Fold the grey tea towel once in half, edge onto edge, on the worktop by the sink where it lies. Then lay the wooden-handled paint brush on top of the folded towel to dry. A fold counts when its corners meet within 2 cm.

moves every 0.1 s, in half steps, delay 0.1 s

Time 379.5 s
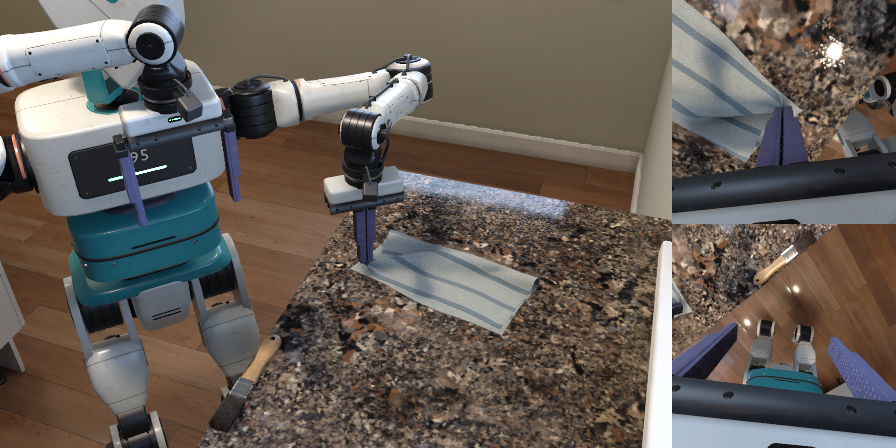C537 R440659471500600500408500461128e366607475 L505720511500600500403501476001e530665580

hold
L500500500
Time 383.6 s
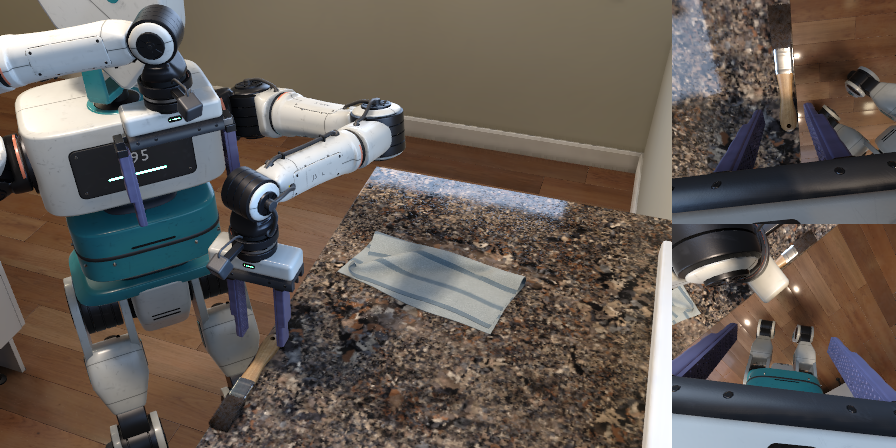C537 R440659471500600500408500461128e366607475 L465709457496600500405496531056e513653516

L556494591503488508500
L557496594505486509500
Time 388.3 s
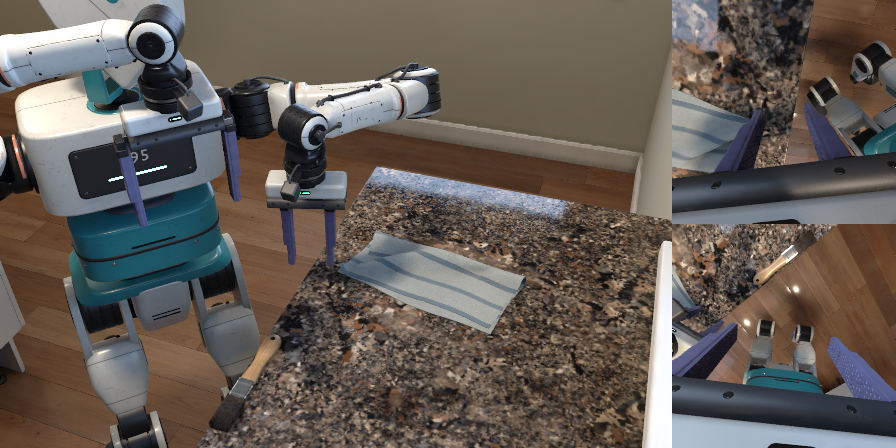C537 R440659471500600500408500461128e367607475 L480711500500600500401500511056e531659557

L462476407498514499500
L462482407498514499500
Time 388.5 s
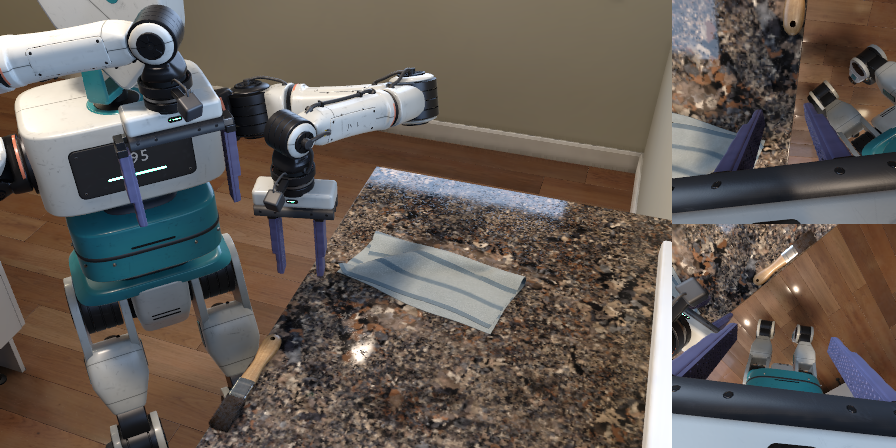C537 R440659471500600500408500461128e367607475 L476708489500600501401500516056e528656545

L460492406497514501500
L463498405497514501500
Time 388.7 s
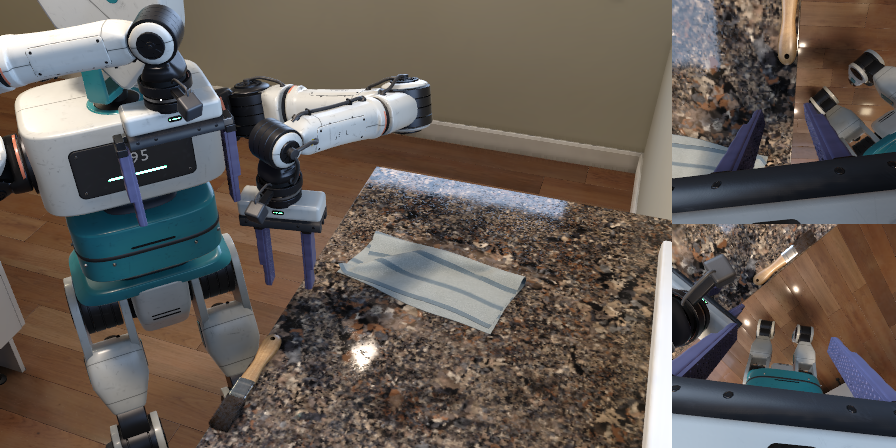C537 R440659471500600500408500461128e367607475 L472706479500600501402500521056e524653534

L464506408498512499500
L466512413498512499500e452496433
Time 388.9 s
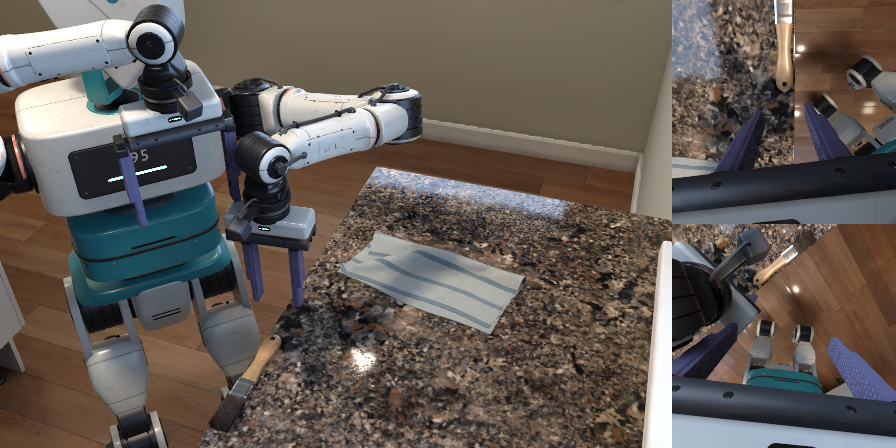C537 R440659471500600500408500461128e367607475 L468706469500600501403500526056e519653525

L468516418497512501500e454498443
L471518422497510501500
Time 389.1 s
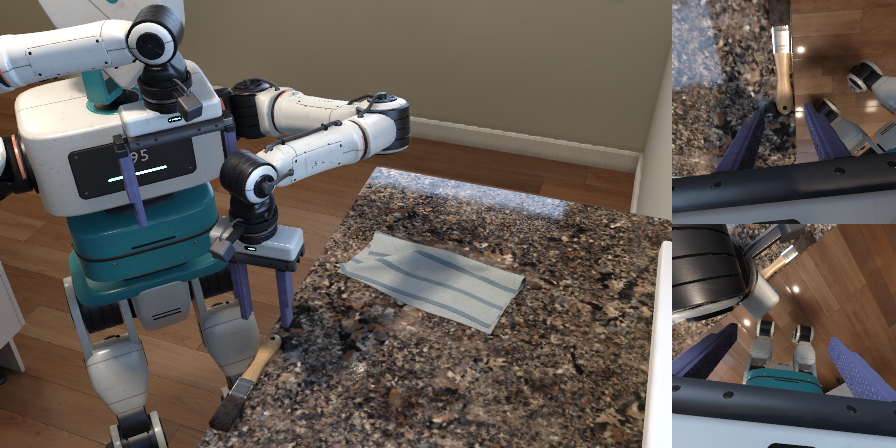C537 R440659471500600500408500461128e367607475 L464707460500600501405500530056e514652517

L473524427497510501500
L477524436498510499500
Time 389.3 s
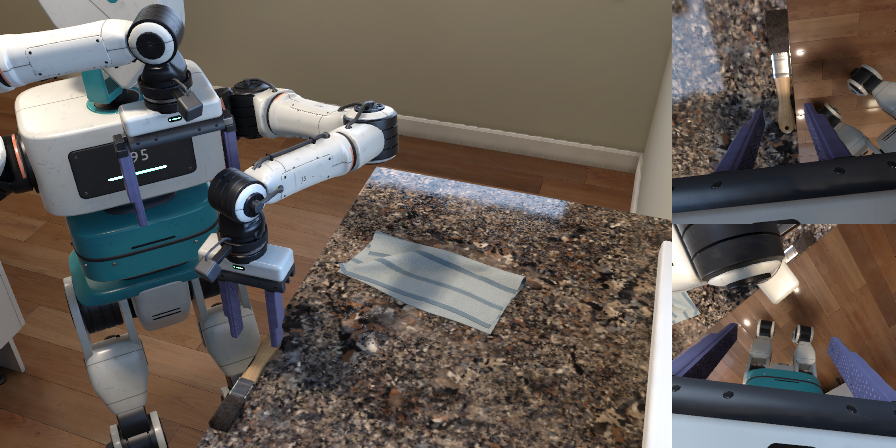C537 R440659471500600500408500461128e367607475 L461709451500600501406499534056e508653510

L488516461
hold
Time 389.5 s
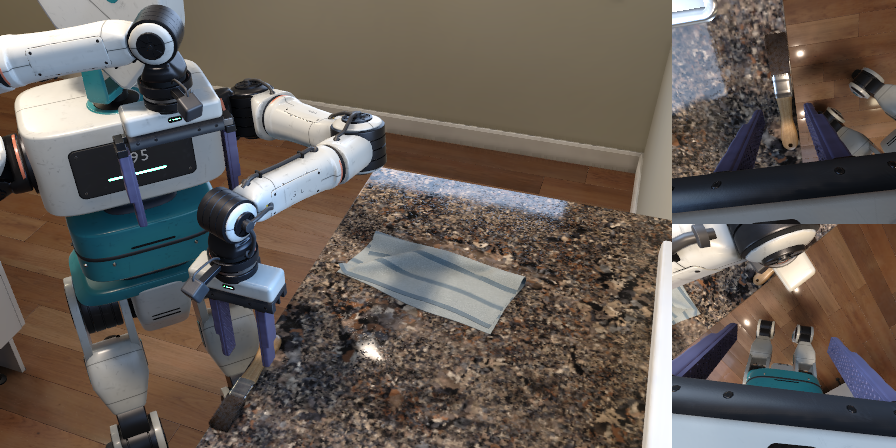C537 R440659471500600500408500461128e367607475 L458712445500600501407500537056e503654505

hold
L502500501497500501500
